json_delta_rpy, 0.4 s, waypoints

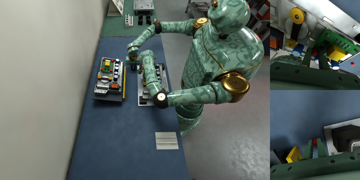R 528 -183 17, -1 0 -100, -100 1 1, 14. L 375 -47 87, -30 -8 -95, 26 -96 0, 22. Base. Camera 504 557 819, 1 -55 -84, -100 0 -1

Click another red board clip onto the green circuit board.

{"right": {"position": {"x": -2.7, "y": 1.2, "z": 27.9}, "rotation": {"roll": -0.3, "pitch": 0.2, "yaw": 0.5}, "grip": 0.06}, "left": {"position": {"x": 1.6, "y": 14.1, "z": 26.2}, "rotation": {"roll": -0.1, "pitch": -0.3, "yaw": 0.1}, "grip": 0.19}, "base": {"forward": 0.2, "left": 0.0, "turn_left": 0.0}}
